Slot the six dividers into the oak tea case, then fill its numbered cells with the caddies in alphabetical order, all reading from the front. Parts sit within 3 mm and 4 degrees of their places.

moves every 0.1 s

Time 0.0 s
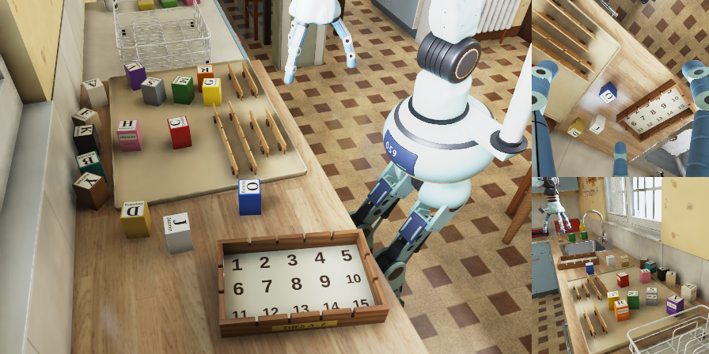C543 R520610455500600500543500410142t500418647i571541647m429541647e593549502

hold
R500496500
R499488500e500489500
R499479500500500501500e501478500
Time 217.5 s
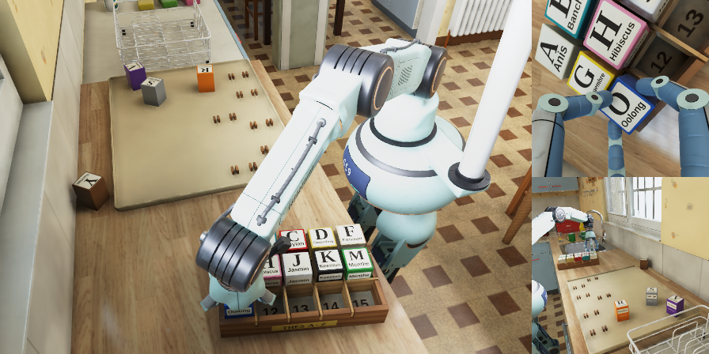C543 R485672360496592538510538408041t500482641i532510645m468510645e533594407

R500496504t500494501i504502500m497502500
R500494502t500482504i508509501m492509501
R500492502t500482504i507510501m493511501
R499487505t500485503i502507501m498508501
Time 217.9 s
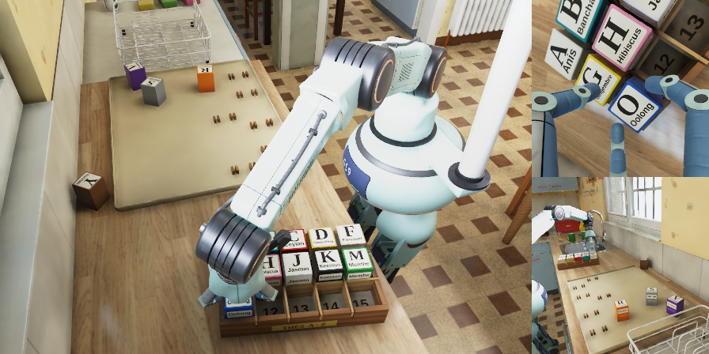C543 R485669361496592538510538408062t500466645i538518646m462517646e533591408

R498483512
R494486529t500496501i498501501
R490493548t500495500i501502500m499502500
R488497560501500500500t500496500
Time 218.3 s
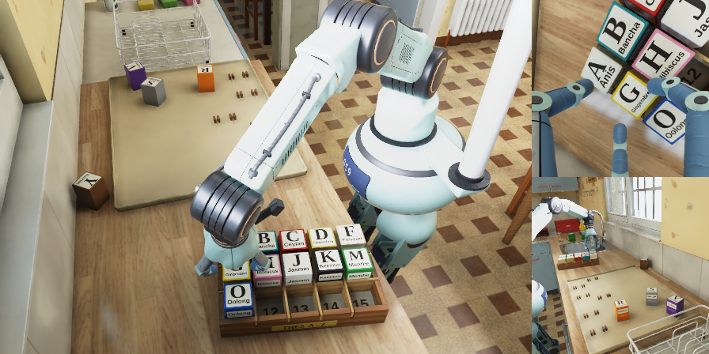C543 R482664376496592538510538408071t500457646i538521647m462522646e533579416

R488497565503499500500t500497500
R489497567504500500500i501501500
R489498567504500501500
R489499568504500501500
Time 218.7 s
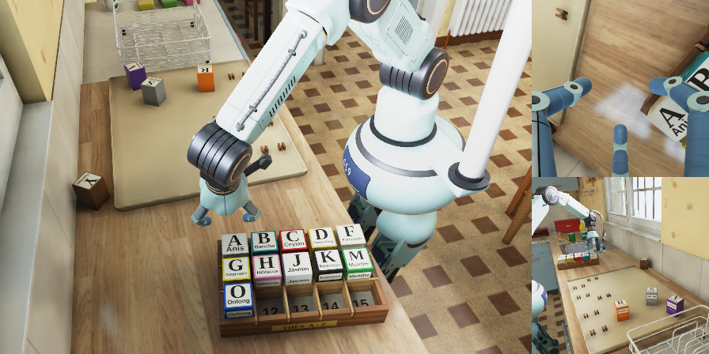C543 R477663405495591542510542410074t500455646i539522647m461522646e533565431

R490500568504500500500
R490501567504500500500
R491500564504499501500
R490499563504499501500
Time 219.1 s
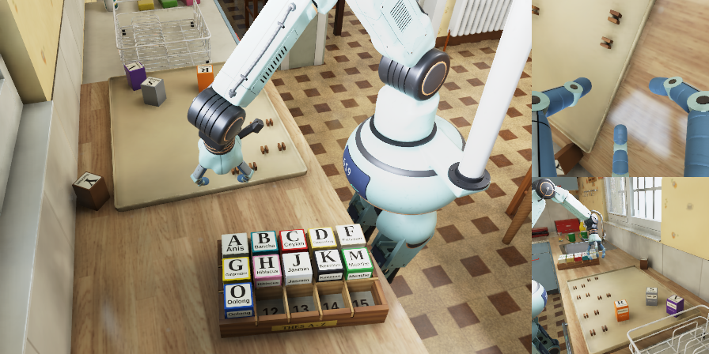C543 R473663434494588546510547412074t500455646i539522647m461522646e533556444

R488498563504500500500
R486498564504500500500
R485499565504500501500
R486498565505500501500
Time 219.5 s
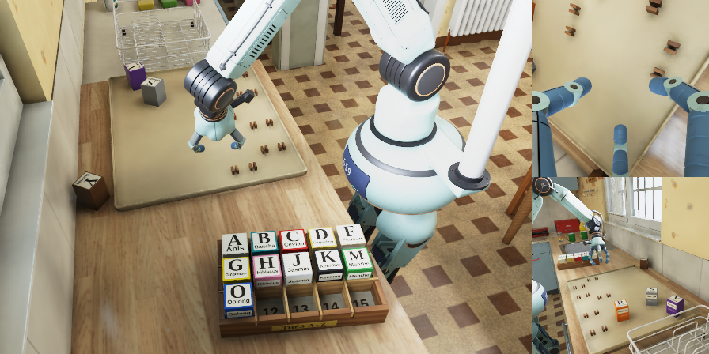C543 R468663459494586550510550414074t500455646i539522647m461523646e532553456

R486497564505500501500
R486499564504499501500
R486500564504499501500
R487500565504500501500
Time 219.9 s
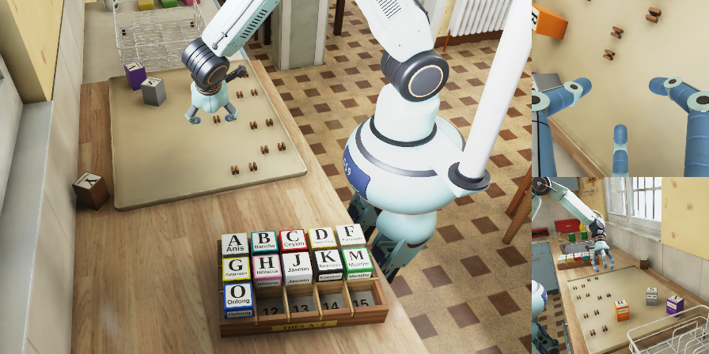C543 R462662490493583555510556417074t500455646i539522647m461523646e530552467

R487499566505500501500
R488499564505500501500
R488500564504500501500
R488501564504499501500
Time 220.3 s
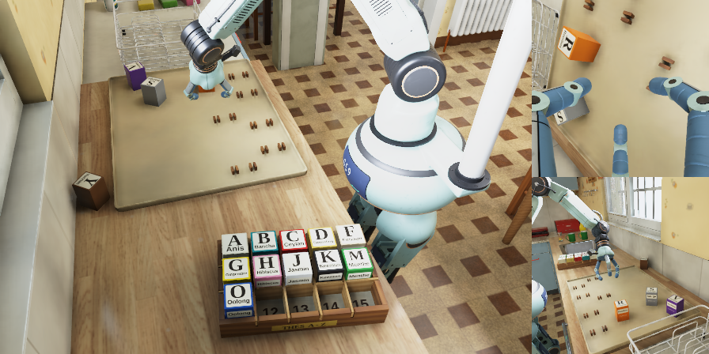C543 R458662514493581559510559420074t500455646i539522647m461523646e526553477

R488501564504499501500
R485500563504500501500
R484499563504500501500
R485501560
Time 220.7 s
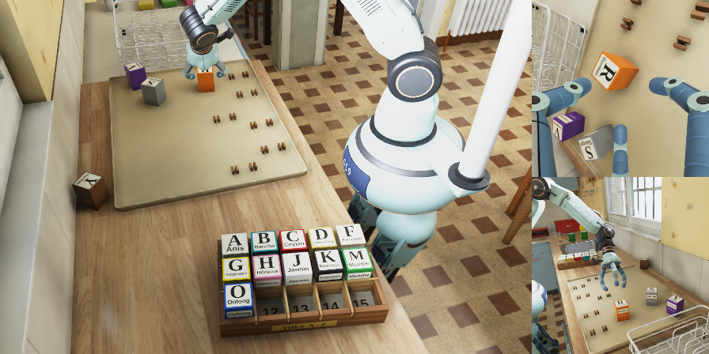C543 R452662545492578563510563423074t500455646i539522647m461523646e522557489

R489504554
R492507540
R495509525
R497507511
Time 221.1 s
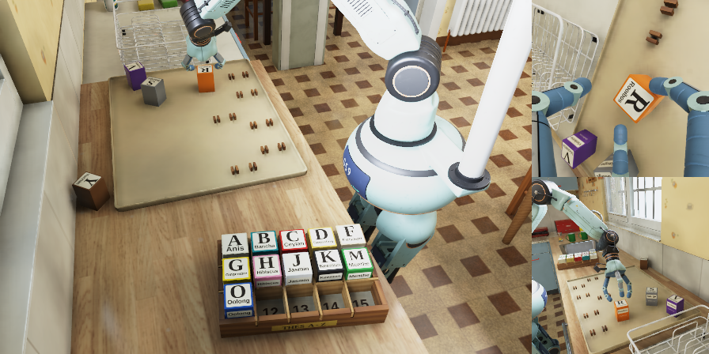C543 R449666560492577563510563423074t500455646i539522647m461523646e518562497

R499502503
R500500500501500500500
hold
hold
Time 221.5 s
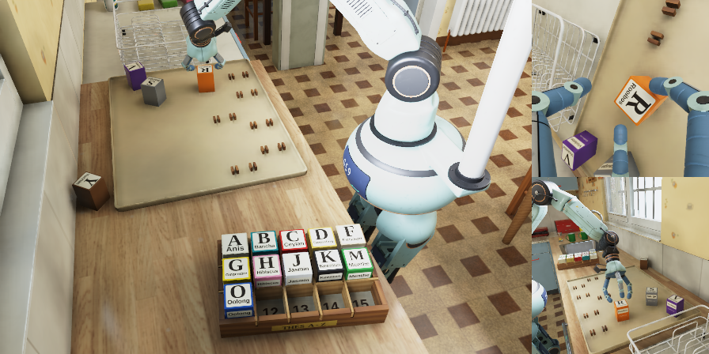C543 R449666560492577564510564424074t500455646i539522647m461523646e518563498

R499508501
R498515503t500504500i497498500m503498500
R498514503t500508499i490494498m509494499
R499509501t500503500i497498500m503498500
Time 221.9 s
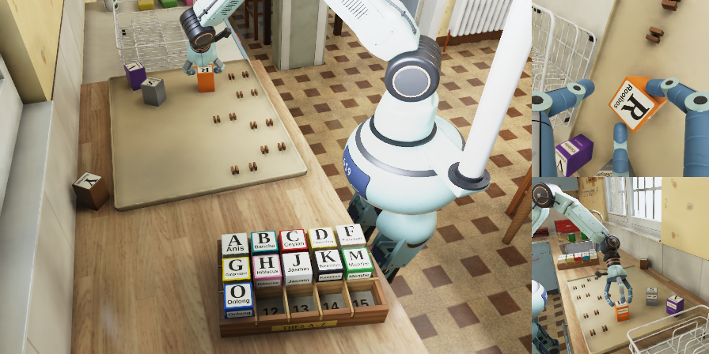C543 R449671561492577564510564424062t500460646i534519646m466519646e515565499

R500505500t500510498i487493497m513493497
Rt500498501i503502501m498502501
Rm497502501
Rm496504501
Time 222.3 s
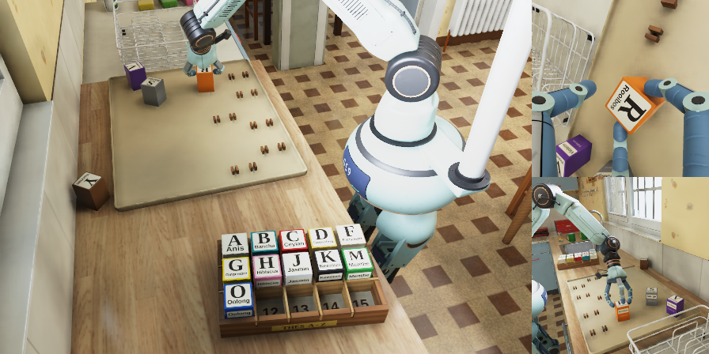C543 R449672561492577564510564424064t500460647i535520646m466520646e515566499

Rt500506500i495498500m505498500
Rt500512500i490494500m510494500
R501499499t500512500i490494500m510494500
R501499498t500505500i499500500m501499500
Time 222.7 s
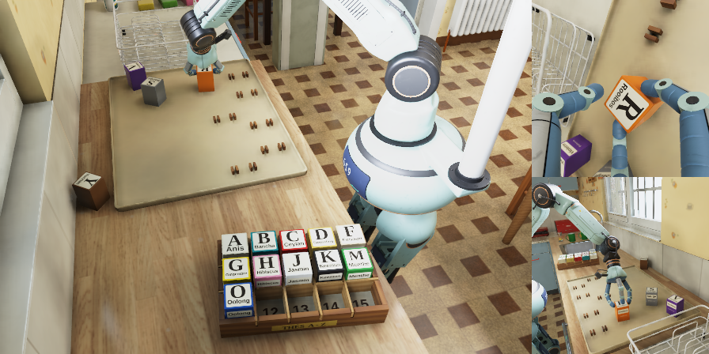C543 R449671561492577564510564424051t500471647i532516648m469517648e515566499

R500500497t500504498i489496496m510496496
R501500496t500512494i476488490m523488490
R501498496t500522489i465481481m535481481
R500489497t500520489i463483479m537483479
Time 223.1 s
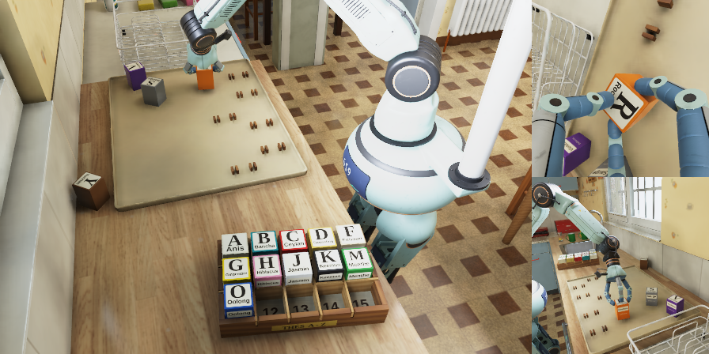C543 R449671559492577564510564424034t500488639i530506645m470506645e515565498

R500477496t500511494i464488481m536488481
R502464486t500502500
R506457473500501500500t500499502
R509458459501506500500
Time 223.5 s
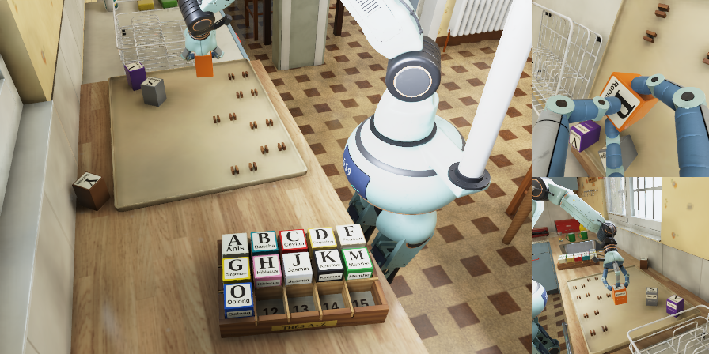C543 R450655551492577564509564424030t500492637i530504644m470505644e522558493

R510464448501512500500m536492482
R512474440501520501500i464493482
R513484436501527501500
R514492433501532500500t500501500i464494482m536493482
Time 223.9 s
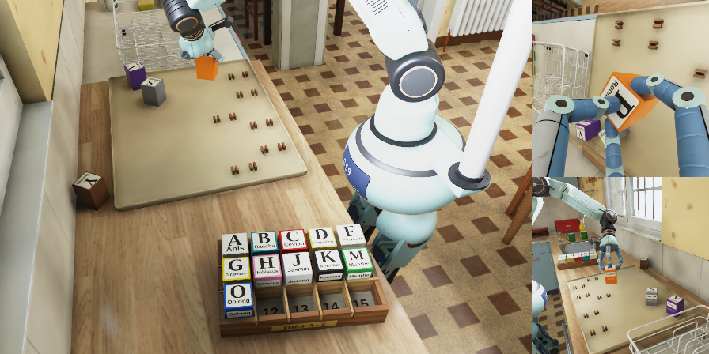C543 R456645529508576565488565425030t500491637i530504644m470504644e525554482

R513496431501534500500
R513498434502535500500
R515499437502536499500m537493482
R514500438502536499500
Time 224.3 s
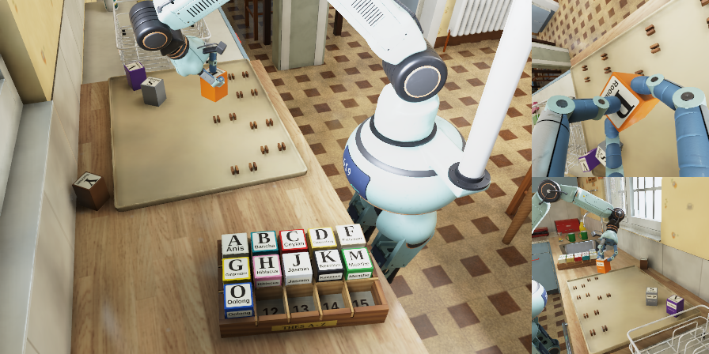C543 R463644497542574553449567446030t500492637i530504644m470504644e517561472

R512501437502537499500
R513502438501536498500m537494482
R514503438501536498500i463495482
R514501437501537498500
